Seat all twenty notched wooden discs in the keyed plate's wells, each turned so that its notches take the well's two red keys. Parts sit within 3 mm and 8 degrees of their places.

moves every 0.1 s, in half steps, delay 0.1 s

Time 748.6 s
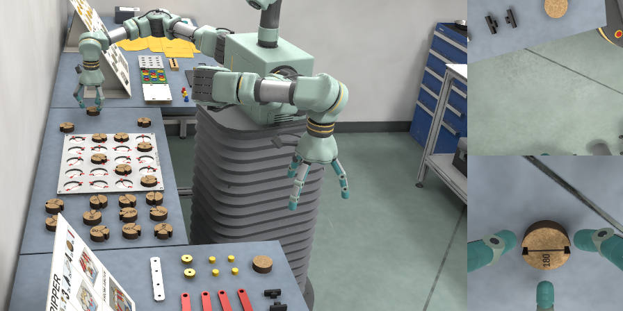C529 R386726744500600499595500531059t500463646i533518646m467519646e445650779 L565670524500600500454500589142t500582647i571459647m429459647e506623557

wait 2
R501500502
R503506503
R503512503
R503516503
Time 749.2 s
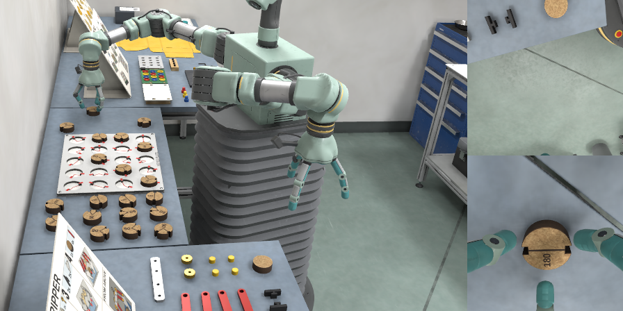C529 R386726744500600499595500531059t500463646i533518646m467519646e445650779 L565670524500600500454500589142t500582647i571459647m429459647e506623556

R504516502
R503514500
R503510500
hold
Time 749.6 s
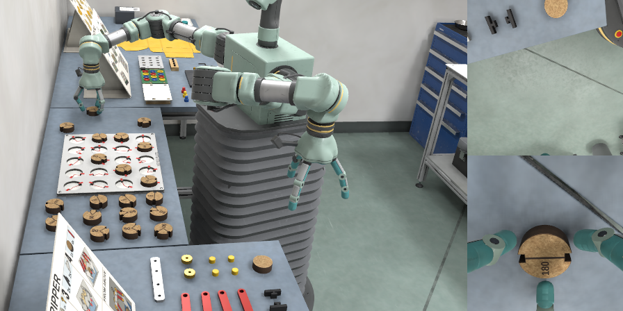C529 R386729745500600499595500531059t500463646i533518646m467519646e445651779 L565670524500600500454500589142t500582647i571459647m429459647e506623556

R501500502
hold
Rt500503500i497498500m503498500
Rt500511500i490495500m510494500
Ri490495500
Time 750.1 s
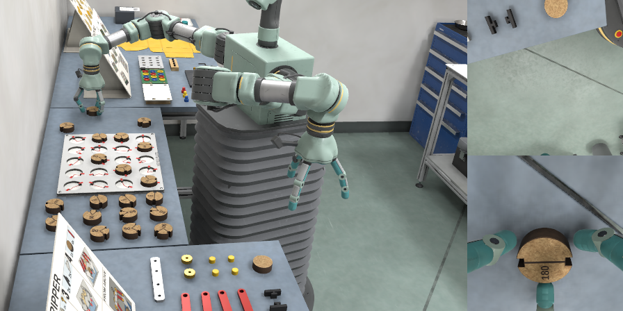C529 R386730745500600499595500531056t500464646i531518646m469518646e445652779 L565670524500600500454500589142t500582647i571459647m429459647e506623556

Rt500501500i498499500m502499500
Rt500504498i493496497m507496497
Rt500509496i486492494m514492494
Rt500512495i484491493m516491493
Rt500511496
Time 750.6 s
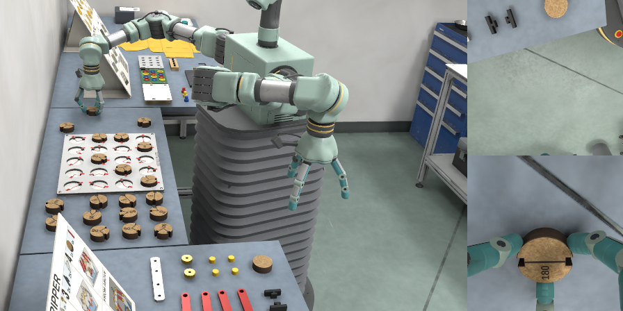C529 R386730745500600499595500531045t500469646i526515646m473515646e445652779 L565670524500600500454500589142t500582647i571459647m429459647e506623556

hold
hold
R502484499
R503472497
R508456494500498500500
